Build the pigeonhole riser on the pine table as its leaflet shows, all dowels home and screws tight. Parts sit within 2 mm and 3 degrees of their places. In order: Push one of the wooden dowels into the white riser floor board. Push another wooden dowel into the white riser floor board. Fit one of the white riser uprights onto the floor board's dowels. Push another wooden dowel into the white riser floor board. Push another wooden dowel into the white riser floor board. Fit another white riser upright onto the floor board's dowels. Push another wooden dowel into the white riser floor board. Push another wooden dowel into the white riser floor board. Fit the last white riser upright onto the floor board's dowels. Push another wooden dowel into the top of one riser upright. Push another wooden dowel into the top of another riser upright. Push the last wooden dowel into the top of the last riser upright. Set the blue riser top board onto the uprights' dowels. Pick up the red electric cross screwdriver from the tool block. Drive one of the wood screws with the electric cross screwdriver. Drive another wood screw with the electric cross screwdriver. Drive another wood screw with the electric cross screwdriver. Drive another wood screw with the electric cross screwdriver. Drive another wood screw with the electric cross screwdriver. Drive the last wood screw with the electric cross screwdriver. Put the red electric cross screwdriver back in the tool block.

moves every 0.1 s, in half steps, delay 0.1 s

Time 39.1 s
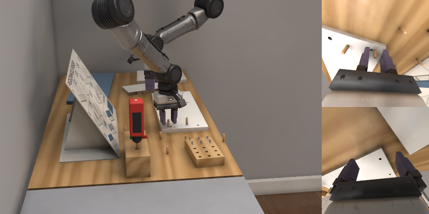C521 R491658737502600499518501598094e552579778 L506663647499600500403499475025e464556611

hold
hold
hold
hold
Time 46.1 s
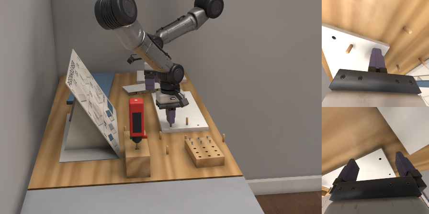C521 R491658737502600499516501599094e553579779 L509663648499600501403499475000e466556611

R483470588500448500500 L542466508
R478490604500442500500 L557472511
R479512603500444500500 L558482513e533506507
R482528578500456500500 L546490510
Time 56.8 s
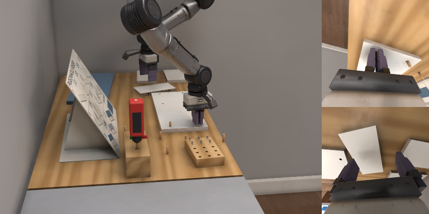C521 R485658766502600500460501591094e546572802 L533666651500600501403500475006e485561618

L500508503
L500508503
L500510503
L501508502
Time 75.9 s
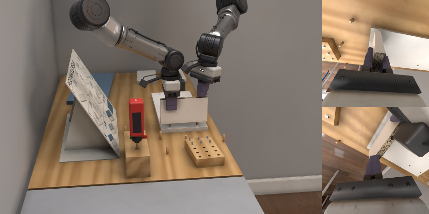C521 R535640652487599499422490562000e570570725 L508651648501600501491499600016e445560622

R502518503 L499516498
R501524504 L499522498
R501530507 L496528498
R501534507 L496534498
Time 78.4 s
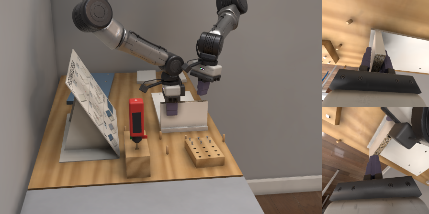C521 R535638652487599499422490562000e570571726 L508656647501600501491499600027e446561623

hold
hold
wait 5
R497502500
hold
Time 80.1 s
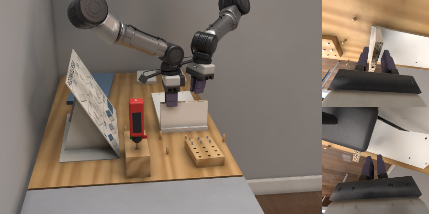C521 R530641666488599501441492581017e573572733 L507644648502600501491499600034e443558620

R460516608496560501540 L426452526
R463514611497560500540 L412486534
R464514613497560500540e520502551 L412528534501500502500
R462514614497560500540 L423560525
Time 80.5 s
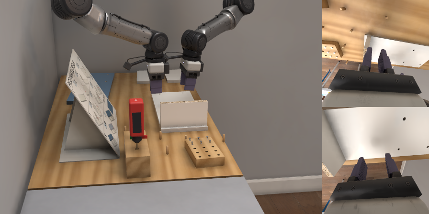C521 R523644689489599503481495598053e579574745 L492637653501600501491499600020e432550618

R465514614497560500537 L444588519
R468514612494560499500 L463596511
R470516610494560499500 L478580507
R470518610497560500500e505500532 L485552507
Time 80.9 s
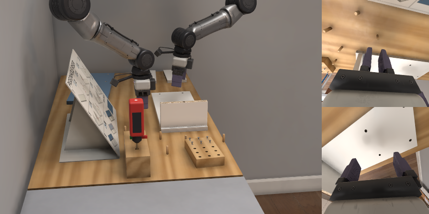C521 R516647713491600504525499597089e583574754 L481655657501600501491499600020e429553624

R466518609497560500500 L491524502
R462516609497558500500 L497508500
R463514608496558498500
R466514609496560498500
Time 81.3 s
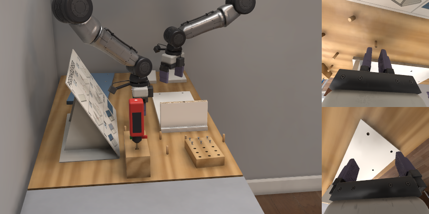C521 R510650736494600504563501577094e584574760 L480660658501600501491499600020e431556627

R468516607497560500500
R466518606497560500500e477510516
R465518604496560501500
R463516608497560500500
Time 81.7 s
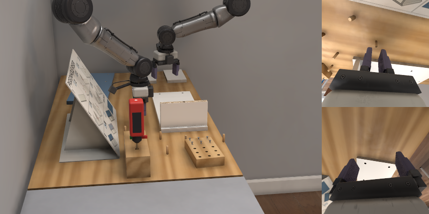C521 R503654758496600503590502543094e580575762 L480660657501600501491499600020e431556627

R465514607496558498500
R463512608496558498500
R464510610497560500500
R466512609497560500500e444510526
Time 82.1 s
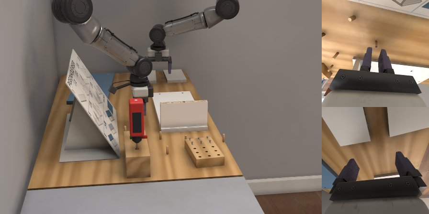C521 R496656781498600501600502501094e571578765 L480659658501600501491499600020e431556626

R469512603497558500500
R472512596497552500500
R479510570497538500500
R486506547497524500500
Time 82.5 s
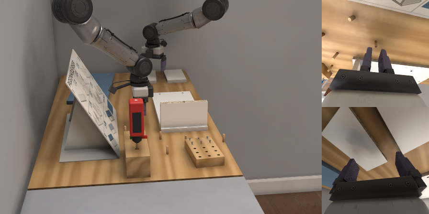C521 R490659802498600499592501462094e559580771 L480659658501600501491499600020e431556626

R493502521500512500500
hold
R502500499500500500500
hold
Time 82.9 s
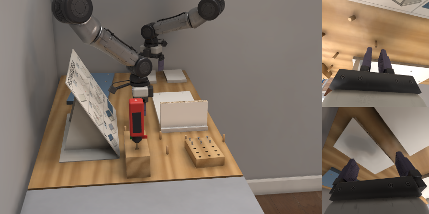C521 R488659806498600499589501454094e555580773 L480659657501600501491499600020e431556626

hold
hold
hold
L500506500
L500516500
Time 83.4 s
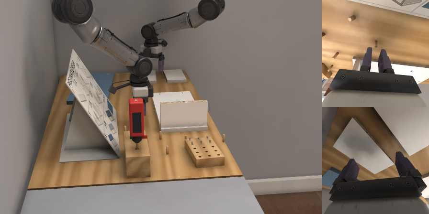C521 R488659806498600499589501454094e555580773 L480659657501600501491499600020e431556626

L500528503
L500536503
L500532500
L502522499
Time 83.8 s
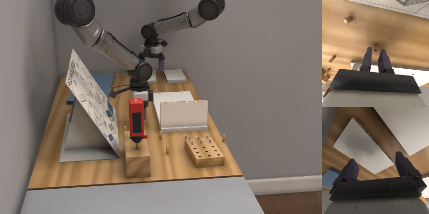C521 R488659806498600499589501454094e555580773 L480665658501600501492499600020e433559629

L500512500
hold
L500500500
L499500498500500500480
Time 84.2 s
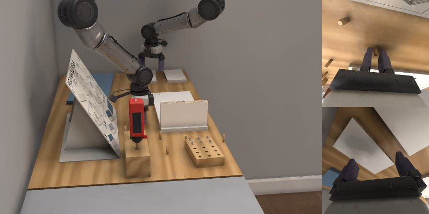C521 R488659806498600499589501455094e555580773 L480668658501600501491499600020e434560630

hold
hold
hold
hold
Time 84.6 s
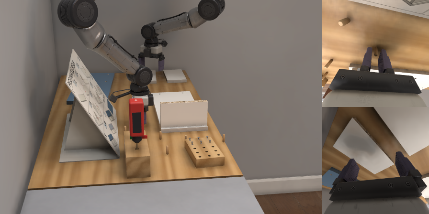C521 R488659806498600499589501454094e555580773 L480668658501600501491499600020e434560630

hold
hold
hold
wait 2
L503488508
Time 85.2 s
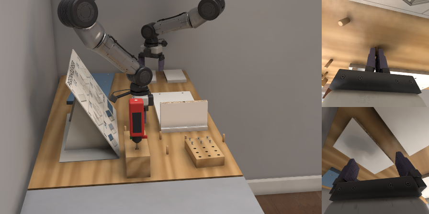C521 R488659806498600499589501454094e555580773 L480668658501600501491499600006e434560630

L508478519500496500500e491498507
L523476551500490500500
L537482583500484500500
L550486606500480500500
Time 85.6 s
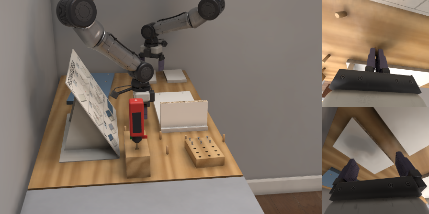C521 R488659805498600499589501454094e555580773 L481664662501600501488499599006e433560631

L550488611500478500500
L549488614500478500500
L550486611500478500500
L550488608500478500500e546538568
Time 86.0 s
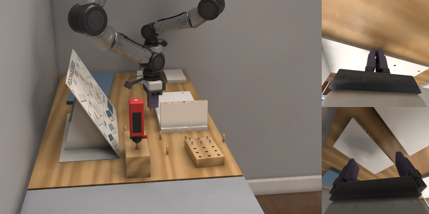C521 R488659806498600499589501454094e555580773 L492662685501600501473499596006e441569642

L547492601500480500500
L534494578500484500500
L521496549500490500500
L509498521
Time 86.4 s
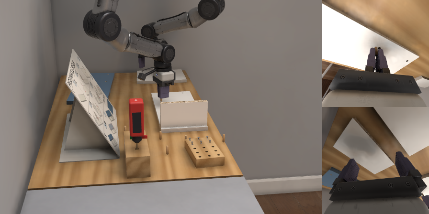C521 R488659806498600499589501455094e555580773 L502660705500600501460499592006e451576655

hold
hold
hold
hold
L498510501
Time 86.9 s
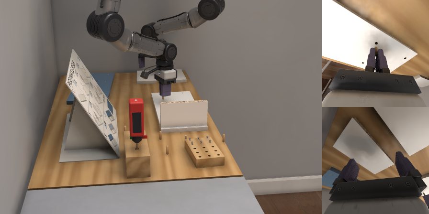C521 R488659806498600499589501454094e555580773 L503659708500600501458499591006e452577657

L496518501
L497520502
L500518500
L500518500
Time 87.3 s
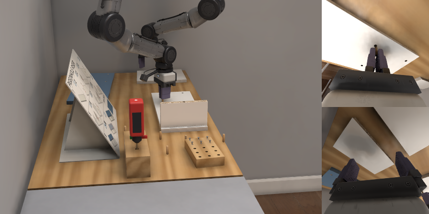C521 R488659806498600499589501454094e555580773 L503663708500600501458499591006e453577657

L500516500
L499510498
hold
hold
L500500500
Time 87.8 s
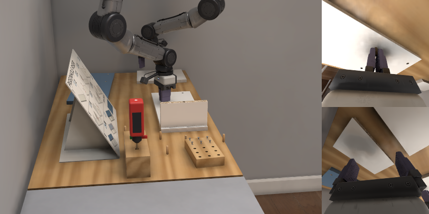C521 R488659806498600499589501455094e555580773 L503665708500600501458499591006e454577658

hold
hold
hold
L500500500500500500514
L500500500500500500510
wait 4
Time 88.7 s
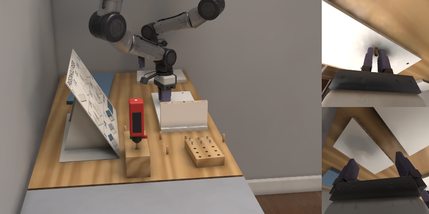C521 R488659806498600499589501454094e555580773 L503665708500600502458499591016e454577658

L500498500
L501494502
L500488500
L498478501
L494474499
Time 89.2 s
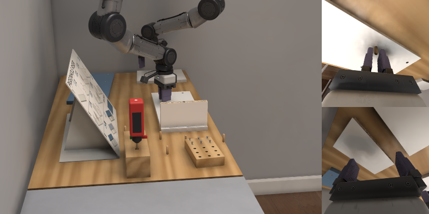C521 R488659806498600499589501454094e555580773 L503664708500600502458499591016e454577658

L486484496
L484496492
L488500494
hold
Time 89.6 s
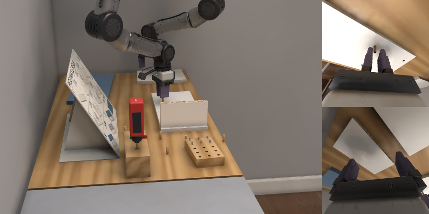C521 R488659806498600499589501454094e555580773 L500660707500600501458499591016e451576656

hold
L500500500500500500484
hold
hold
hold
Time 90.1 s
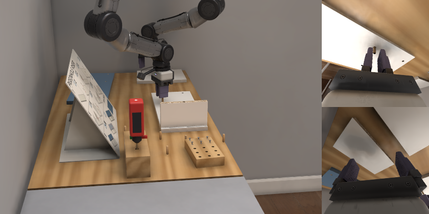C521 R488659806498600499589501455094e555580773 L500660707500600502458499591013e450576655

hold
hold
L502502499
L502506499
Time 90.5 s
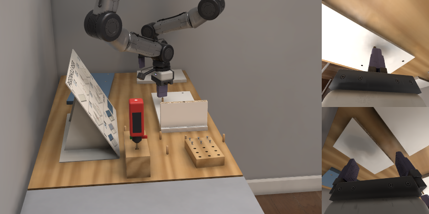C521 R488659806498600499589501454094e555580773 L500660707500600502458499591000e450576655

L502512499
L499516498
L498518497
L496522495
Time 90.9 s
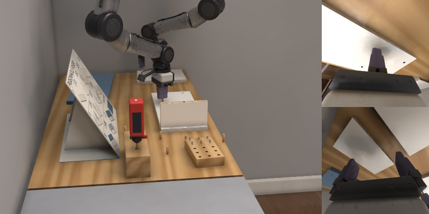C521 R488659806498600499589501454094e555580773 L500662707500600502458499591000e451576656

L496524495
L498522494
L498518494
L499512496
L500506497
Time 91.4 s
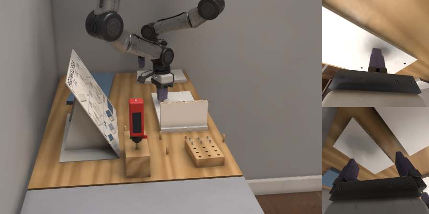C521 R488660806498600499589501454094e555580773 L500663707501600502458498591000e452576656

hold
hold
hold
R522494498500486500500 L500496500
R546488497500472500500 L499488496499498498520
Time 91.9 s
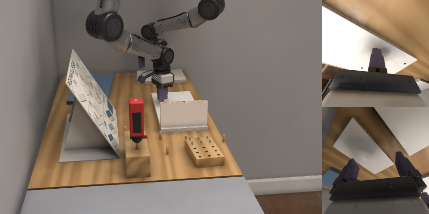C521 R488659806498600499589501455094e555580773 L500663707500600502458499591000e452576656

R576490496500456500500 L488480472499486498500
R587496495500446500500 L472478438500472500500
R595502491500444500500 L456486409500460500500
R591502492500448500500 L452494395500454500500
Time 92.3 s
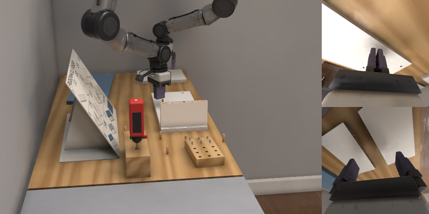C521 R504658805499600499599501487094e570577776 L497659699501600501446499584008e449574649

R569500497500460500500 L447502391500452500500e476452409
R542500498500474500500 L446504393500452500500e477450416
R517500499500488500500 L443502392500450500500e482446420
R506500501 L448500393500452500500e486444424
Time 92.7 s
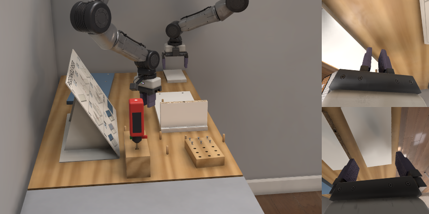C521 R517658804499600499599501513094e584572780 L486659677500600501421500561020e444564629

L448500393498452501500e488444430
L447502394500452503500e489444437
L448502399500454500500
L453502405500458500500
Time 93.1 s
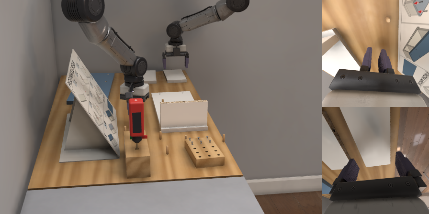C521 R517658804499600498599501513094e585572780 L475659655499600501404499529020e441553615

L464502432500468500500
L481500456500480500500
L492500481
hold
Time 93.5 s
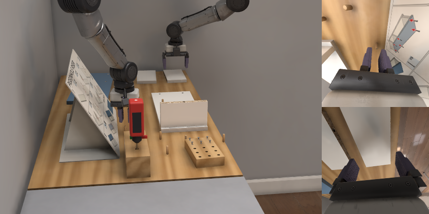C521 R517658804499600499599501513094e584572780 L468660642500600501400499509020e440545608

L500502500500500500500
hold
hold
hold
L500506500
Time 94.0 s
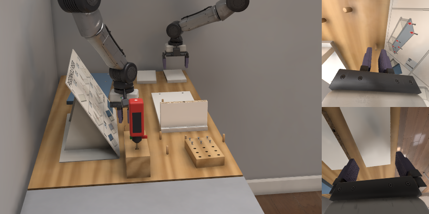C521 R517658804499600499599501513094e584572780 L468660642499600501400499509020e440544607

L500516500
L498528501
L497534500
L499530498
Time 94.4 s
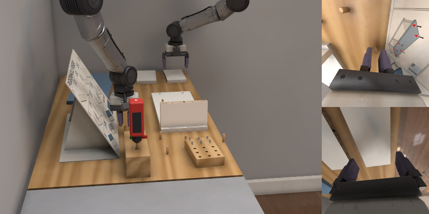C521 R517658804499600499599501513094e584572780 L468664642500600501400499509020e441546608

L502520499
L500510500
hold
L500500500
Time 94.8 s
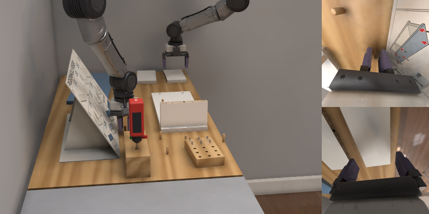C521 R517658804499600499599501513094e584572780 L468668642499600501400499509020e443549610

L502500499500500500480
hold
hold
hold
hold
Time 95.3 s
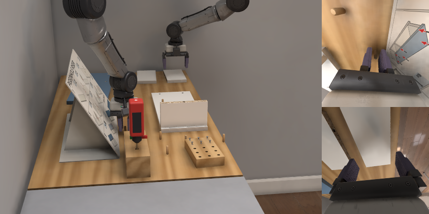C521 R517658804499600499599501513094e584572780 L468668641499600501400499509017e443549610

hold
hold
hold
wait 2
L504486505
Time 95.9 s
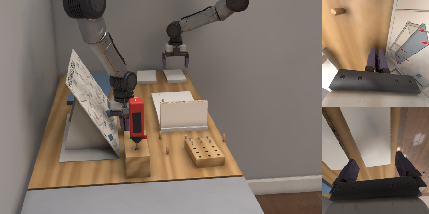C521 R517658804499600499599501513094e584572780 L468668641499600501400499509006e443549610

L510470515
L528452539
L550444563
L566448580
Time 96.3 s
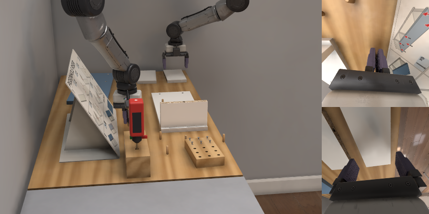C521 R517658804499600498599501513094e584572780 L472660647499600501400499509006e442547609

L572460588e529534520
L576476593e539548533
L577488594e551556542
L581494596e560558550
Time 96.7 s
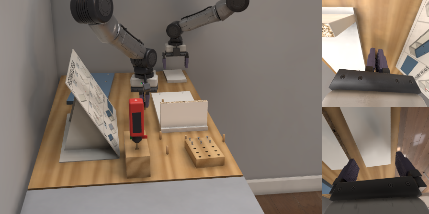C521 R517658804499600499599501513094e584572780 L487653665499600501400499509006e448553612

L581496596e566558558
L581500599e569556565
L581504599e571552571
L580508598e572548578
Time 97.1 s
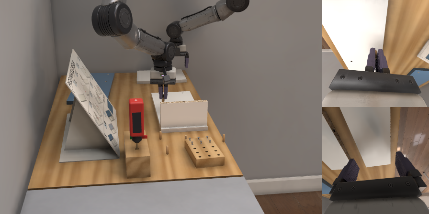C521 R517658804499600499599501513094e584572780 L505653685499600501400499509006e462565624

L577512597e571542584
L572518594e567536588
L564524584
L548524561
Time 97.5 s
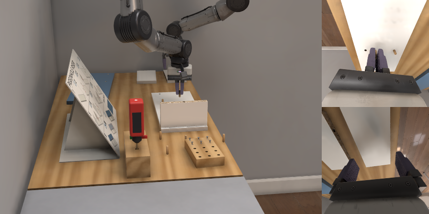C521 R517658804499600499599501513094e584572780 L520656705499600501400499509006e477575641

L534518540
L515508519
L505502506
hold
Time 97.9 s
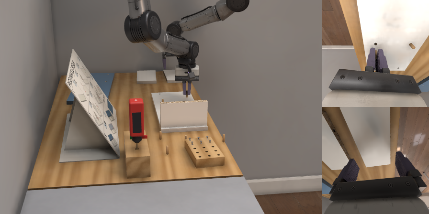C521 R517658804499600499599501513094e584572780 L527659712499600501400499509006e484577651

hold
hold
L499512493
L501522489
L500522490
